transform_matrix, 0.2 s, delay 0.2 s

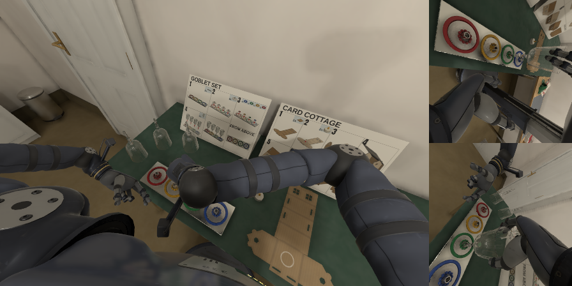R 303 181 205, 32 -9 -94, 29 96 1, 68, tips 15 6 124, 24 89 126, 6 89 125, -10 43 56, -22 42 51. L 196 336 146, -57 -82 2, -44 32 84, 92, tips 15 7 124, 23 -101 126, 6 -100 125, -10 -40 66, -21 -39 59. Base. Head 20 51. Camera 121 26 671, 59 21 -78, 34 -94 0
right matrix: -0.901 0.292 0.322 0.303 0.278 0.956 -0.090 0.181 -0.334 0.008 -0.943 0.205; gripper: 0.068; thumb: 0.015 0.006 0.124; index: 0.024 0.089 0.126; middle: 0.006 0.089 0.125; ring: -0.010 0.043 0.056; little: -0.022 0.042 0.051
left matrix: 0.696 -0.441 -0.567 0.196 -0.468 0.321 -0.824 0.336 0.545 0.838 0.017 0.146; gripper: 0.092; thumb: 0.015 0.007 0.124; index: 0.023 -0.101 0.126; middle: 0.006 -0.100 0.125; ring: -0.010 -0.040 0.066; little: -0.021 -0.039 0.059
base: 0.000 0.000 0.000
head: 0.350 0.897

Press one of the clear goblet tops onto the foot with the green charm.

right matrix: -0.900 0.292 0.322 0.303 0.278 0.956 -0.090 0.181 -0.335 0.009 -0.942 0.198; gripper: 0.053; thumb: 0.016 0.034 0.121; index: 0.022 0.074 0.125; middle: 0.006 0.075 0.123; ring: -0.010 0.042 0.056; little: -0.021 0.041 0.052
left matrix: 0.696 -0.441 -0.567 0.196 -0.467 0.321 -0.824 0.336 0.545 0.838 0.017 0.146; thumb: 0.015 0.006 0.124; index: 0.024 -0.100 0.126; middle: 0.006 -0.101 0.126
base: 0.000 0.000 -0.001
head: 0.347 0.897
